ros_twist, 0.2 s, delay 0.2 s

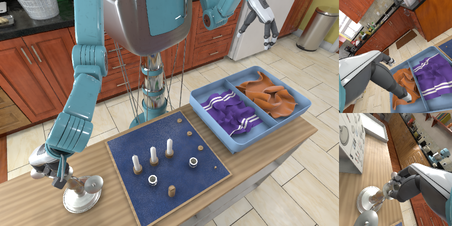R 335 -622 203, 0 0 -100, -80 -60 0, 17, tips 14 31 124, 24 61 125, 5 66 126. L 448 126 372, 0 0 -100, -100 0 0, 96, tips 15 12 123, 21 -106 124, 4 -106 125. Base. Camera 702 -559 713, -46 46 -75, 69 72 2

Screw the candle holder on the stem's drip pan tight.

right_twist: {linear: {x: 0.003, y: 0.004, z: 0.000}, angular: {x: -0.01, y: 0.01, z: -0.25}}
right_gripper: {position: 0.002}
right_thumb: {thumb_x: 0.000, thumb_y: 0.000, thumb_z: 0.000}
right_index: {index_x: 0.000, index_y: 0.000, index_z: 0.000}
right_middle: {middle_x: 0.000, middle_y: 0.000, middle_z: 0.000}
left_twist: {linear: {x: 0.000, y: 0.000, z: 0.000}, angular: {x: 0.00, y: 0.00, z: 0.00}}
left_gripper: {position: 0.096}
left_thumb: {thumb_x: 0.000, thumb_y: 0.000, thumb_z: 0.000}
left_index: {index_x: 0.000, index_y: 0.000, index_z: 0.000}
left_middle: {middle_x: 0.000, middle_y: 0.000, middle_z: 0.000}
cmd_vel: {linear: {x: 0.000, y: 0.000}, angular: {z: 0.00}}
